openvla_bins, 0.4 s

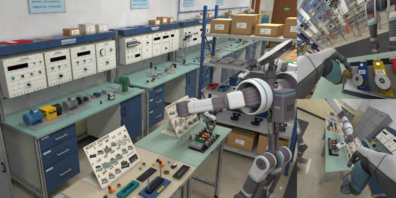R 883 -111 2634, 0 94 34, -93 12 -34, 22, tips 24 29 133, 25 88 135, 9 54 92. L 558 269 2513, 1 94 34, -100 -2 8, 0, tips 4 -44 153, 40 -71 155, 9 -55 88. Base. Camera 1169, 0 -94 -34

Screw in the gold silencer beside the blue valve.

128 128 128 128 128 128 47 128 128 128 128 128 128 128 128 128 128 128 128 128 128 128 28 143 134 127 114 122 127 128 128 128 128 128 128
